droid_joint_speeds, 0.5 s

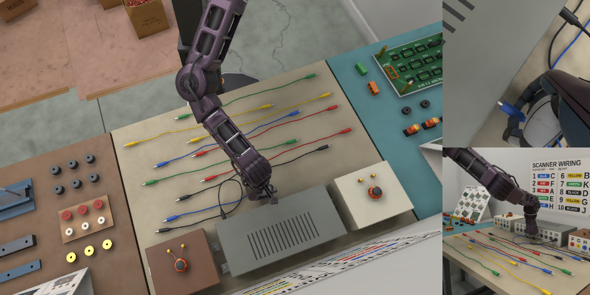R joints -37 38 45 75 55 -69 116, 153 -583 28, 66 13 -74, -69 -28 -67, 2, tips 14 28 90, 15 48 92, 5 38 53, -8 36 47, -19 35 43. Torso joints 789. Base. Camera 64 -792 965, -7 35 -93, 100 6 -5

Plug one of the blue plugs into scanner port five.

[0.04, 0.04, -0.01, -0.08, 0.01, 0.01, -0.04, 1.00, 0.001, 0.006, -0.002, 0.001, -0.005, -0.003, 0.000, 0.000, 0.000, 0.000, 0.000, 0.000, 0.000, 0.000, 0.000, 0.000, 0.000, 0.000, 0.000]
